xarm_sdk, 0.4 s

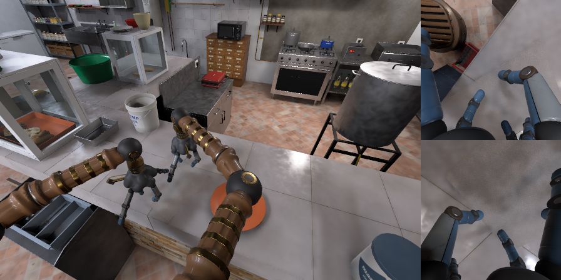R 761 -526 42, -1 0 -100, 77 64 -1, 52, tips 0 -36 179, 146 0 157, 0 36 179, -146 0 158. L 641 -304 40, 0 1 -100, 77 64 0, 52, tips 0 36 179, 146 0 157, 0 -35 178, -144 0 159. Camera 88 -375 771, 70 -30 -65, -40 -92 -1
right.set_servo_cartesian([761.4, -526.3, 41.8, -179.6, -0.3, 129.8])
right.set_gripper_position(228)
right.move_thumb(0.0, -35.9, 178.7)
right.move_index(145.8, 0.0, 157.4)
right.move_middle(0.0, 36.1, 178.8)
right.move_ring(-145.8, 0.0, 157.8)
left.set_servo_cartesian([640.6, -303.9, 40.4, 179.8, -0.2, 129.6])
left.set_gripper_position(226)
left.move_thumb(0.0, 36.2, 178.6)
left.move_index(145.8, 0.0, 157.2)
left.move_middle(-0.3, -35.4, 178.4)
left.move_ring(-144.5, 0.0, 159.0)

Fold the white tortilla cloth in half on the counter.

right.set_servo_cartesian([761.1, -526.7, 18.4, -179.6, -0.3, 129.8])
right.set_gripper_position(227)
right.move_thumb(0.0, -35.7, 178.6)
right.move_index(145.9, 0.0, 157.3)
right.move_middle(-0.6, 35.6, 178.9)
right.move_ring(-146.2, 0.0, 157.6)
left.set_servo_cartesian([641.4, -304.0, 17.5, 179.8, -0.1, 129.6])
left.set_gripper_position(227)
left.move_thumb(0.0, 36.0, 178.6)
left.move_index(145.5, 0.0, 158.0)
left.move_middle(-0.3, -35.3, 178.5)
left.move_ring(-145.8, 0.0, 157.7)
